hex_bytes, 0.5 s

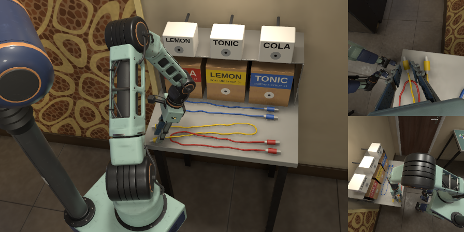R -173 1102 865, -42 91 -8, -18 0 98, 32. Base. Camera 1960, -8 75 65, 99 10 0

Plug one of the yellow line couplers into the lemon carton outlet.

7DA7F787B800800800C45800800800
